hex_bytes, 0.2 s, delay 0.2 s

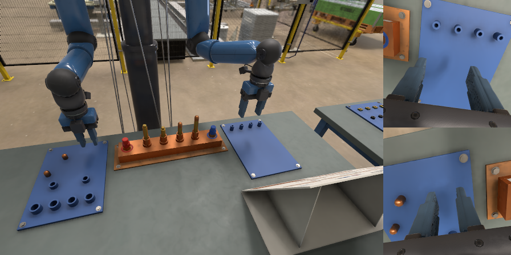R -328 483 467, 1 100 0, 97 -1 26, 28. L 242 415 585, 0 100 -1, 96 0 26, 60. Base. Camera 539, 3 65 76, 100 -5 0

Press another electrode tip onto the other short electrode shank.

7DF684844800800800B388008008008008008005CB800800800
